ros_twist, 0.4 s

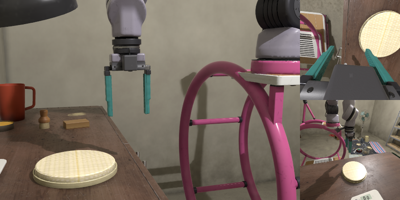R 289 -585 140, 0 2 -100, 0 -100 -2, 80. Camera 1027 -731 275, -96 26 -15, 26 97 0

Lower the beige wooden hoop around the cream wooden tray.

twist: {linear: {x: -0.036, y: 0.069, z: 0.082}, angular: {x: -0.04, y: 0.01, z: 0.00}}
gripper: {position: 0.080}
